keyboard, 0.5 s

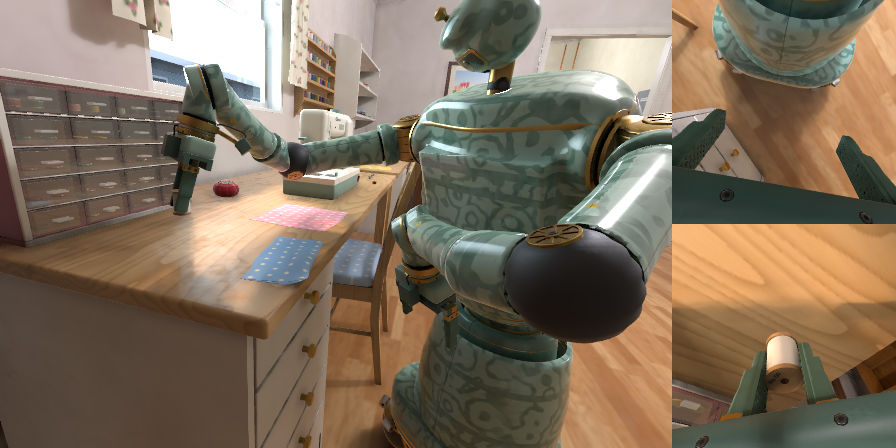R -277 145 562, -23 96 -16, 60 1 -80, 29. L 206 357 548, 26 95 15, 48 1 -88, 110. Camera 983, 2 28 96, 100 -6 0

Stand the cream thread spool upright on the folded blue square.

R> d111 s24 x15
